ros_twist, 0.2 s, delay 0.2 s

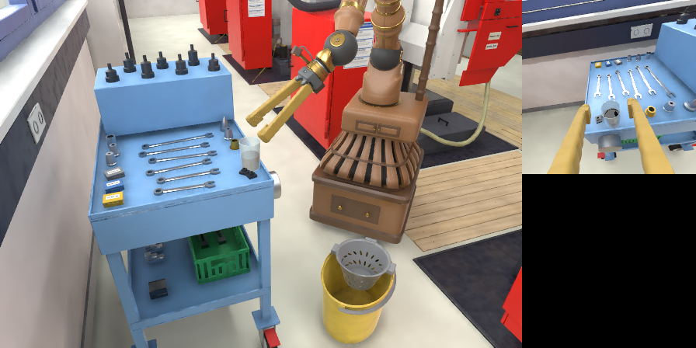R 1015 -169 939, 55 -54 -63, -71 -71 -1, 96. Camera 1896 301 1393, -75 -40 -53, -46 89 -2

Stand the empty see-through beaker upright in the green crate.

twist: {linear: {x: -0.039, y: 0.032, z: -0.021}, angular: {x: -0.02, y: 0.00, z: 0.03}}
gripper: {position: 0.096}
